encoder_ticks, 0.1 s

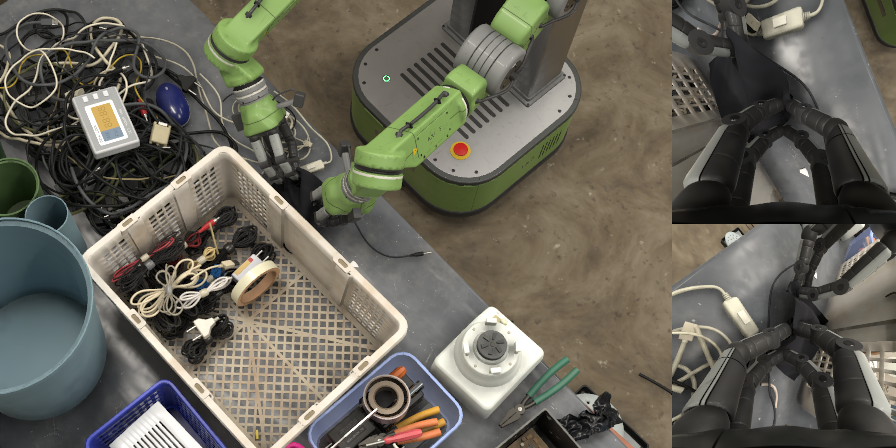R joints -11 14 45 33 73 -89 -15, 616 91 41, 14 75 -65, 64 43 64, 0, tips 18 1 145, 18 17 146, -18 4 148, -18 -7 148. L joints 9 10 48 48 61 -123 6, 608 198 36, 15 -30 -94, -83 48 -28, 0, tips 18 8 148, 18 -7 148, -18 -5 149, -18 5 149. Torso joints 517. Camera 1145 805 1795, -28 -30 -91, -75 66 1
1919,2202,2558,2428,2878,1040,1879,0,18,1,145,18,17,146,-18,4,148,-18,-7,148,2147,2160,2591,2594,2742,654,2119,0,18,8,148,18,-7,148,-18,-5,149,-18,5,149,517

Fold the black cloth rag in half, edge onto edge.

1923,2207,2562,2412,2898,1028,1915,0,18,5,143,18,10,143,-18,-11,141,-18,8,142,2191,2177,2579,2557,2830,666,2102,0,18,-5,143,18,9,140,-18,11,141,-18,-11,141,517
